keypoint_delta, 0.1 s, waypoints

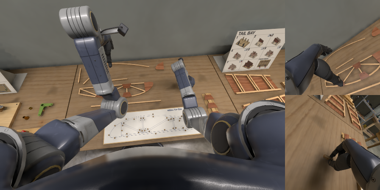R 325 687 426, 0 100 0, 99 0 -16, 0, tips 15 38 124, 16 55 126, 7 44 66, -10 42 58, -21 41 53. L -153 363 396, 0 100 0, 10 0 -100, 96, tips 15 12 123, 21 -106 124, 4 -106 125, -13 -107 122, -28 -104 102. Base. Head -6 63. Camera 716, 0 89 45, 100 0 0

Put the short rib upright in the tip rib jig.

R500501500500499500500499500t501506498i501494498m500500500r500498501l500499501 L500500500500501500500501500 B501500500 E500498
